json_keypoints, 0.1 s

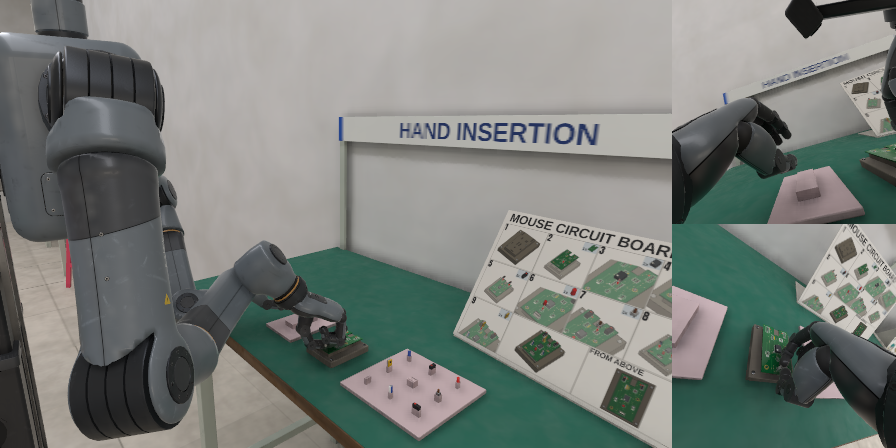R 410 -119 27, 6 1 -100, 94 -33 6, 0, tips 17 38 108, 25 54 109, 6 44 71, -13 40 63. L 425 48 76, 84 -24 -49, -54 -21 -82, 26, tips 17 -26 124, 25 -68 125, 6 -68 124, -13 -41 66. Base. Camera -1 -754 460, 55 80 -24, 82 -57 0
{"right": {"points": [402.5, -119.8, 147.0, 400.3, -115.7, 26.7, 419.2, -122.2, 27.8], "thumb": [17.1, 37.7, 107.5], "index": [24.6, 54.3, 108.7], "middle": [5.6, 44.0, 71.0], "ring": [-13.2, 40.4, 63.1]}, "left": {"points": [324.0, 77.6, 134.9, 412.3, 43.5, 57.7, 436.8, 53.1, 94.9], "thumb": [16.8, -25.8, 123.6], "index": [25.4, -67.8, 124.9], "middle": [5.6, -68.0, 124.4], "ring": [-13.1, -40.5, 66.3]}, "base": [0.0, 0.0, 0.000]}

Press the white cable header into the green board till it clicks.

{"right": {"points": [402.5, -119.9, 145.0, 400.4, -115.7, 24.7, 419.2, -122.3, 25.8], "thumb": [17.6, 39.1, 107.0], "index": [24.6, 53.4, 108.8], "middle": [5.6, 44.0, 70.7], "ring": [-13.3, 40.4, 63.2]}, "left": {"points": [324.0, 77.6, 135.0, 412.3, 43.5, 57.8, 436.8, 53.1, 95.0], "thumb": [16.8, -25.6, 123.6], "index": [25.5, -67.7, 124.9], "middle": [5.6, -68.4, 124.6], "ring": [-13.2, -40.5, 66.3]}, "base": [0.1, 0.0, 0.000]}
